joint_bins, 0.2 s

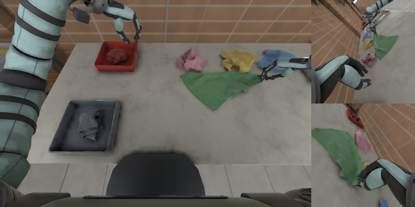R joints 23 77 8 83 127 -91 -16, 508 -496 84, 0 1 -100, 76 65 1, 0, tips 13 36 102, 17 48 104, 3 48 104. L joints 79 44 -24 97 116 -105 25, 559 81 224, 6 -8 -99, -40 91 -10, 16, tips 12 -25 104, 18 -53 105, 3 -54 105. Torso joints 156. Base. Head 0 49. Camera 193 -1 447, 46 0 -89, 0 -100 0

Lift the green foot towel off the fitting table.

129 127 127 126 127 128 126 0 128 118 132 128 135 130 128 131 130 125 126 129 115 135 124 108 61 128 129 128 128 128 128 128 127 128 128 128 128 128 128 128
